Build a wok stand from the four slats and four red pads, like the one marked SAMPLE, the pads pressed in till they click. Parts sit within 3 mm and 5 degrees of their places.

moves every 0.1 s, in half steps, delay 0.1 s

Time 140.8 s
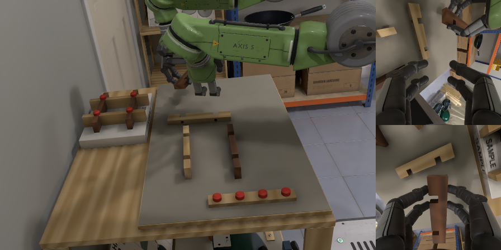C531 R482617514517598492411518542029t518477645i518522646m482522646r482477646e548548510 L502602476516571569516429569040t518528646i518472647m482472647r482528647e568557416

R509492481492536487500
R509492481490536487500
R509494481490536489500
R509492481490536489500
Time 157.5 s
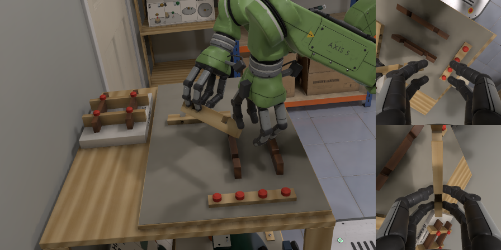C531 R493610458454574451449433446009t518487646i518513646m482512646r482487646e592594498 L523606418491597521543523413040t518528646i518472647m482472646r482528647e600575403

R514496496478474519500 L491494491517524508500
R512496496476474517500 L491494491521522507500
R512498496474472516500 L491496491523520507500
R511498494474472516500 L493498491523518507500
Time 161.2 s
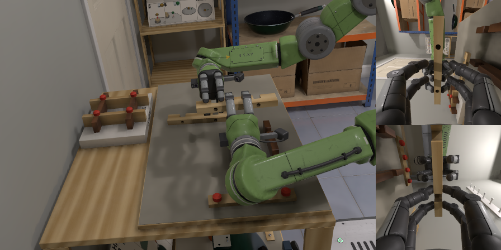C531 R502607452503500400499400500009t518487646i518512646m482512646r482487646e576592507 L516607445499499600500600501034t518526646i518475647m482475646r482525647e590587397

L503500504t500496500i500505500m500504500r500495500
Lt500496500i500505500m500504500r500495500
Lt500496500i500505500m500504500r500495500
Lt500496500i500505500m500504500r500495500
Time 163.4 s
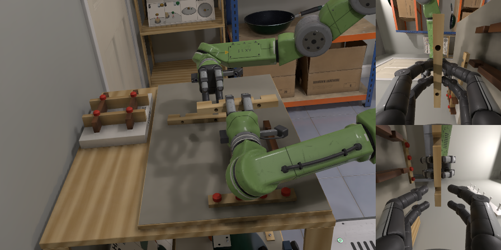C531 R502607464503504400500400496037t518473646i518526647m482527647r482473646e576591512 L516608446499505600501600495010t518511646i518486646m482486646r482512646e592586397

R501510540533500502500 L510508513466500501500
R502512530536500501500m500506500 L510510513464500499500
R503514524536500501500 L508508513464500499500
R503516522538500501500 L508508511462500499500
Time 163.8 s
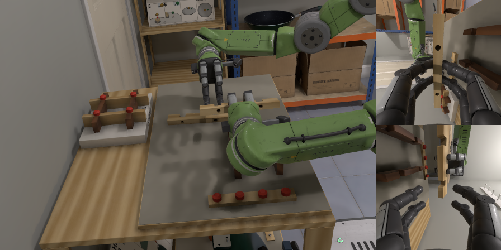C531 R502611472502527404500404473057t518463646i518536647m482536647r482464646e576590513 L518611449499530595501595470010t518511646i518486646m482486646r482512646e596585399

R503516522538502501500 L510510513462500499500
R503514522538502501500 L510510515462498499500
R505516522538502501500 L510510515464500499500
R505516522540502501500 L510510515464500499500
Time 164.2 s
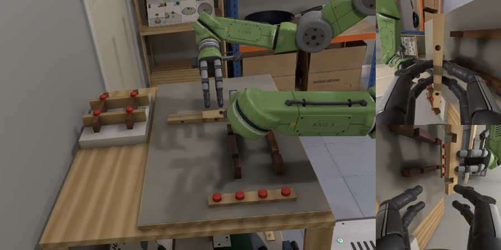C531 R503615477501552414500414448058t518463646i518537647m482537647r482463646e577590512 L519614451498555584502584445010t518511646i518486646m482486646r482512646e598583402

R505516520540500501500 L510512515462500499500
R502516518540500499500 L510510517462500499500
R503516520538502499500 L508508515462500499500
R503516520538502501500 L510510515462500499500
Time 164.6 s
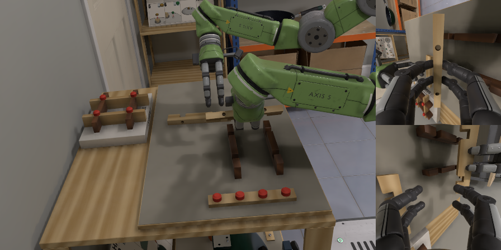C531 R503619482500571430499430429058t518463646i518537647m482537647r482463646e577589510 L521617454499573568503568427010t518511646i518486646m482486646r482512646e598582405

R505516520538502501500 L508512515464500499500
R505516520540500499500 L508512515464500499500
R502516518540500499500 L508512517462500499500
R500518518538502499500 L510512517462500499500
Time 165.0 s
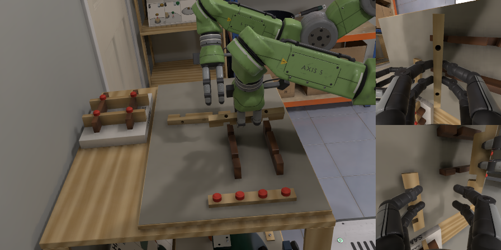C531 R503623487500588452498452412058t518463646i518537647m482537647r482463646e578589507 L522620456500589546503546411010t518511646i518486646m482486646r482511646e596579409

R502520518538502501500 L510512517464498499500
R504520516540502501500 L510512517464498499500
R504518514538502499500 L510510515464500499500
R502516514534500499500 L510510515466500499500
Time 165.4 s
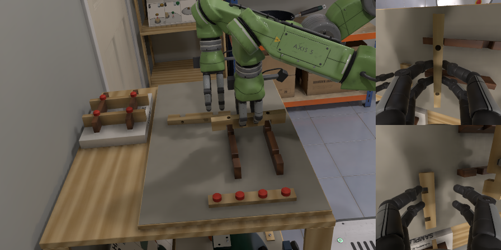C531 R503628491499598479497479402058t518463646i518537647m482537647r482463646e578589503 L524623459500598521505520402010t518511646i518486646m482486646r482511646e594577416

R502512512526500498500 L508508511474500500500
R503508508518500500500 L505504507484500500500
R504504501510500501500 L502500502492500501500
hold
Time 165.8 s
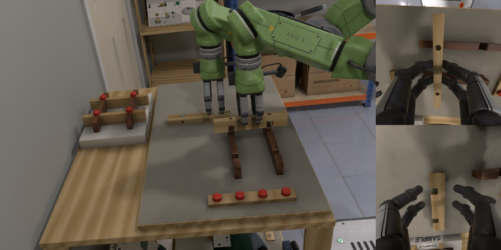C531 R504631495500600499497499400058t518463646i518537647m482537647r482463646e578590499 L525625461501600500505500400010t518511646i518486646m482486646r482511646e591574422

hold
R502498500
L502500500
L502510498502502502500
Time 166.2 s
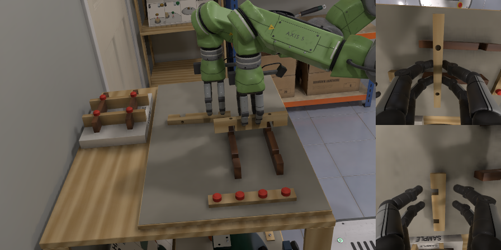C531 R504631495500600500497500400058t518463646i518537647m482537647r482463646e578590499 L525625461501600500505500400010t518511646i518486646m482486646r482511646e591574422

L502522498
L502532498502502502500
L502536498
L502534498500502502500
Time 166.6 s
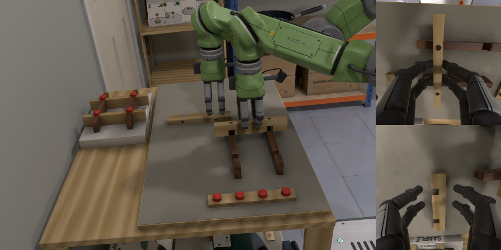C531 R504631495500600500497500400058t518463646i518537647m482537647r482463646e578590499 L525631461500600501503501400010t518511646i518486646m482486646r482511646e592577421

L502528498500502502500
L502522498
L502518498
L502510498500502500500i500536478r500463477
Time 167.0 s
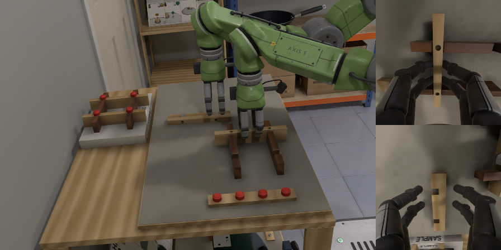C531 R504631495500600500497500400058t518463646i518537647m482537647r482463646e578590499 L525636461499600501502501400010t518511646i518486646m482486646r482511646e592579421

hold
hold
hold
R500512498 L502502498t500488494i500520491m500520491r500480491
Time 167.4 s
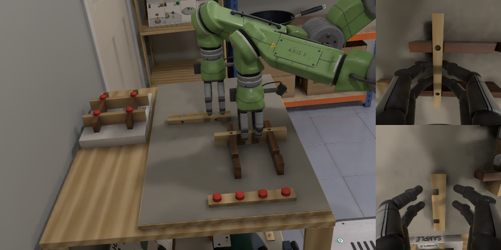C531 R504631495500600500497500400058t518463646i518537647m482537647r482463646e578590499 L525637461499600501502501400010t519511646i518486646m482486646r482512646e592579421

R500526498500502500500 Lt499500500i500501500m500501500r500499500
R500536498 Lt500501500i500499500m500499500r500501500
R500536500t500502500i500497500m500497500r500503500 Lt500501500i500499500m500499500r500501500
R502528500t500505500i500495500m500495500r500505500 Lt500502500i500499500m500499500r500501500
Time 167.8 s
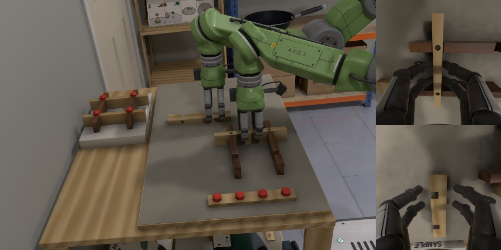C531 R503637495500600499496499400058t518463646i518537647m482537647r482463646e578592499 L525637461500600501501501400014t518513646i518483646m482484647r482514647e592579421

R502514500i500495500m500495500 L502496500t500502500i500499500m500498500r500502500
Rt500504500i500495500m500495500r500505500 L502482500t500509500i500492500m500492499r500511499
Rt500504500i500495500m500495500r500505500 L502464498502500502500t500511501i500489500m500490500r500512500
Rt500504500i500495500m500495500r500505500 L497446496506500501500i500492500m500493500
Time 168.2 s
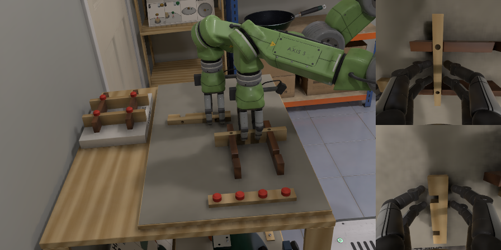C531 R503640495500600500496500400046t518469646i518530647m482530647r482470647e579593499 L525634461499600502501502400029t518521646i518477646m482477647r482522646e592578421

Rt500504500i500495500m500494500r500505500 L491432495512500500500t500502500i500499500m500499500r500502500
Rt500504500i500495500m500494500r500505500 L481434493520500499500t500504500i500498500m500497500r500503500
Rt500504500i500495500m500494500r500505500 L472442488528500498500r500503500
Rt500504500i500495500m500494500r500505500 L464452487534498499500
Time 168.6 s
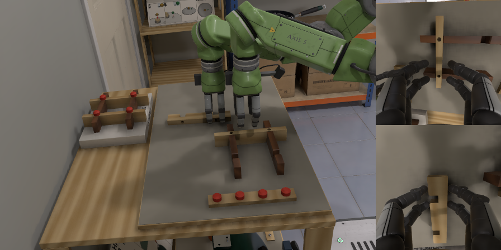C531 R503640495500600500496500400036t518473646i518525647m482525647r482475647e579593499 L522622460499599512501512401037t518526647i518473646m482474647r482526647e591575419

Rt500504501i500495500m500500499r500499500 L460456487536498499500
Rt500505499i500492498m500490497r500509498 L460460487538500499500
R502500500t500515494i500477491m500475490r500524491 L458460488540500501500
Rt500525489i500465482m500463482r500537482 L458462488540498501500
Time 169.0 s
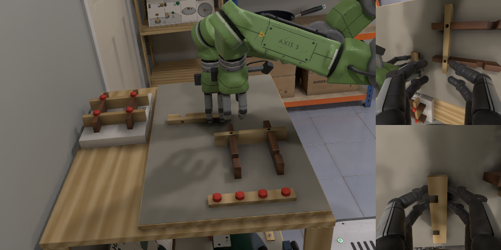C531 R503640495500600500496500400032t518475647i518523647m482523647r482476647e579593499 L513613458500592538502538408040t518528647i518472647m482472647r482528647e587572414

Rt500526488i500463480m500461480r500539480 L460464487538500501500
Ri500463481r500538481 L462466489536500501500
Rm500462481 L464468491534500501500
Rt500525489 L473474492528498500500
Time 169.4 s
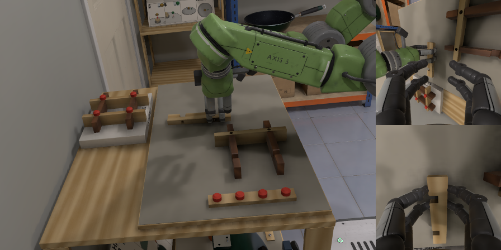C531 R503640495500600500496500400029t518477646i518522646m482522646r482477646e579593499 L504605457499579562502562421040t518528647i518472647m482472647r482528647e581571409

L483480494518498502500
L494488497
L500496500502500502500
L502498500502500500500
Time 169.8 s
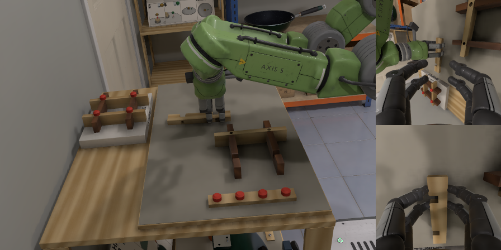C531 R503640495500600500496500400029t518477646i518522646m482522646r482477646e579593499 L501602456499571570502570429040t518528647i518472647m482472647r482528647e578570406

hold
hold
R502482498 L502500500
R501464496498500500500
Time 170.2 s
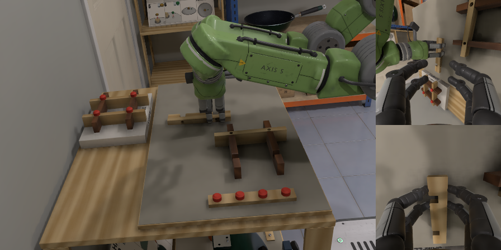C531 R503639495500600500496500400029t518477646i518522646m482522646r482477646e579593499 L501602456499571571503571429040t518528647i518472647m482472647r482528647e578570406

R505444493494500501500
R509434491488498500500
R511438480480498501500
R514452472472498500500
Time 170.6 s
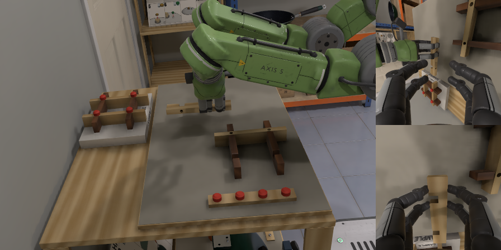C531 R504627492499600491497491400029t518477646i518522646m482522646r482477646e579589500 L501602456499571571503571429040t518528647i518472647m482472647r482528647e578570406

R520464467466498499500
R521470465462496499500
R523474463460496499500
R525476460460496499500
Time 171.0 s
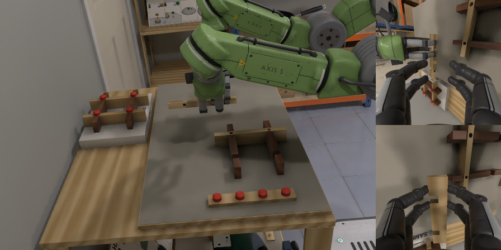C531 R508621484500594466499466406029t518477646i518522646m482522646r482477646e582587503 L501602456499571571503571429040t518528647i518472647m482472647r482528647e578570406

R525478460458496500500
R525478460458496500500
R523478463460498499500
R519480465464498499500
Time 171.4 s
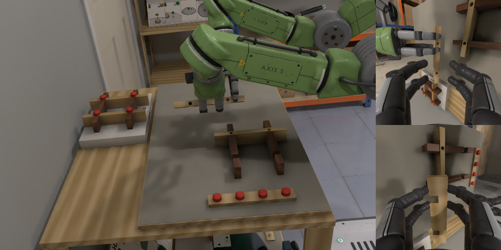C531 R513616475501580441501440420029t518477646i518522646m482522646r482477646e586588505 L501602456499571571503571429040t518528647i518472647m482472647r482528647e578570406

R515484474472498500500
R512490484480498499500
R507494493
hold
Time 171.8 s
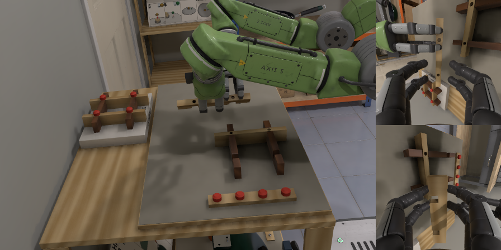C531 R515613471502570429501429430029t518477646i518522646m482522646r482477646e588589506 L501602456499571571503571429040t518528647i518472647m482472647r482528647e578570406

hold
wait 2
L502514514502500500500
L502530530
L502542542502500500500
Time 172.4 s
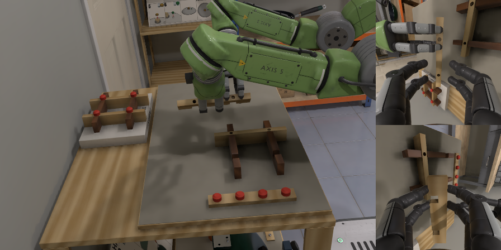C531 R515613471502571429501429429029t518477646i518522646m482522646r482477646e588589506 L501604458499570571503571430040t518528647i518472647m482472647r482528647e578572407

R502498500 L500544546502498500500t500497500i500503500m500503500r500497500
L501534534t500495500i500505500m500505500r500495500
L501518522t500495500m500505500r500495500
Lt500495500i500505500m500505500r500495500
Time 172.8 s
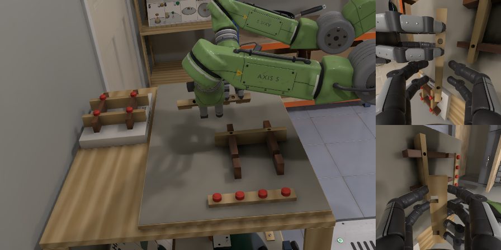C531 R515613471502571429501429429029t518477646i518522646m482522646r482477646e588589506 L500612466499570572504572431034t518524647i518475647m482475647r482525647e577574410

Lt500495500i500505500m500505500r500495500
Lt500495500i500505500m500505500r500495500
Lt500495500i500505500m500505500r500495500
Lt500495500i500505500m500505500r500495500
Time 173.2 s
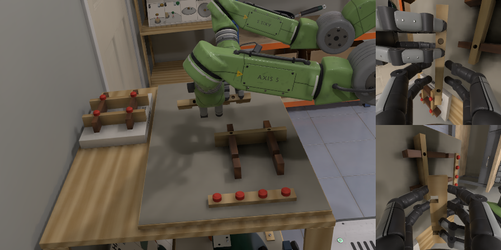C531 R515613471502571429501429429029t518477646i518522646m482522646r482477646e588589506 L500612467499570572504572431023t518519647i518480647m482480647r482520647e578574410

Lt500495500i500505500m500506500r500494500
Lt500500499i500505500m500506500r500494500
Li500505500m500506500r500494500
Rt500519493i500471488m500471488r500529488 Li500502500m500501499r500499499
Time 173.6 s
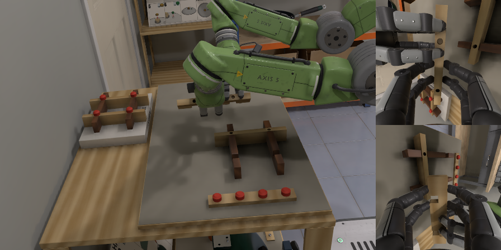C531 R515613471502571429501429430029t518477646i518522646m482522646r482477646e588589506 L500612467499570572504572431015t518516647i518486647m482486647r482515648e578574410

R502498500t500507498i500490497m500489497r500511497 Lt500488496i500513494m500515493r500484493
Rt500499500i500501500m500501500r500500501 Lt500478491i500527485m500528484r500470484
Rt500499500i500501500m500501500r500499500 Lt500472486i500536477m500537476r500461475
R502498500t500499500i500501500m500501500r500499500 Li500535478r500462477
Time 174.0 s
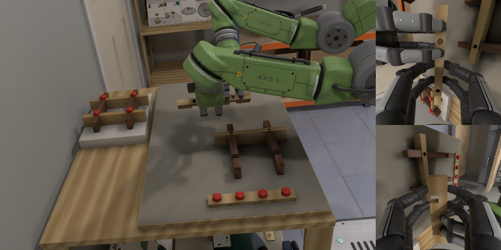C531 R515613471502571429501429429033t518475646i518524646m482524647r482475647e588589506 L500612467499570572504572431010t518514646i518488646m482487646r482513647e578575410

Rt500498500i500501500m500501500r500498500 Lm500537477r500463477
R502496502t500494500i500507500m500506500r500494500 L502498500
R501488510t500488500i500512500m500514500r500488500
R501478520t500491500m500511500r500490500
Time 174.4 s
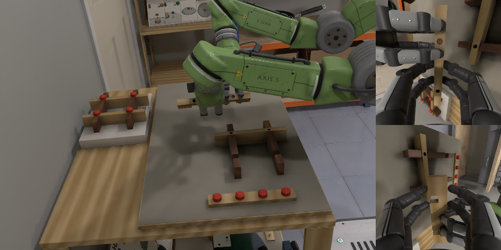C531 R515613471502571429501429429042t518470646i518528647m482528647r482471647e588589506 L500612467499569572504572431010t518513646i518488646m482487646r482513646e578574410

R501462534 L507502493496500499500
R500454546 L516504484488500500500
R502456542e492454515 L526510470476500499500
R504468530e495460511 L533514461468500500500e521508503
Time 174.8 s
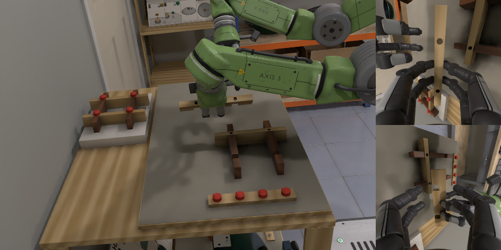C531 R515604480502570429501429430057t518463646i518536646m482537647r482463647e586582509 L503614463499576565504565424010t518513646i518488646m482487646r482513646e580574410

R504482514 L538516454464500499500
L542524450459500497500
L540518450459502497500
L542520450459502497500
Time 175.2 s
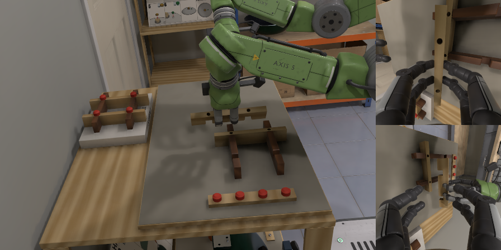C531 R515602482502570429501429430057t518463646i518537646m482537647r482463647e586579509 L511618453499591543504543410010t518513646i518488646m482487646r482513646e586576411

R502498500 L542522452460500499500
L542522454458500500500
L540522454459500497500
L536518455463502497500
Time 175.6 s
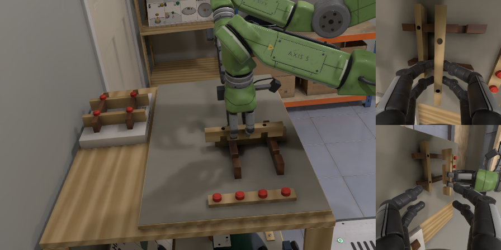C531 R515602482502570429501429430057t518463646i518537646m482537647r482463647e586579509 L519623442500599515505515401010t518513646i518488646m482487646r482513646e592576412

L529514464471502498500
L521508475480500499500
L513504488
L505500495496500501500
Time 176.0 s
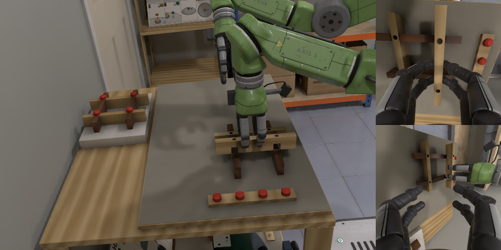C531 R515602482502570429501429430057t518463646i518537646m482537647r482463647e586579509 L523626436501600500504500400010t518513646i518488646m482487646r482513646e595577412

hold
hold
L502510498
L502522498502500498500r500464479
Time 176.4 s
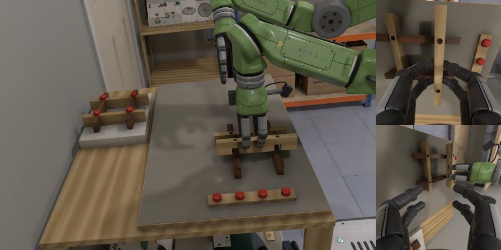C531 R515602482502570429501429430057t518463646i518537646m482537647r482463647e586579509 L523626436501600499504499400010t518513646i518488646m482487646r482513646e595577412

L502532498
L502536498
L504536499
L504530499
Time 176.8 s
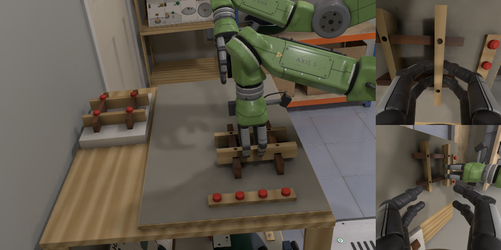C531 R515602482502571429501429429057t518463646i518537646m482537647r482463647e586579509 L523634436502600500504500400010t518513646i518488646m482487646r482513646e595580412

L502522500
L502516498
L502508500
hold
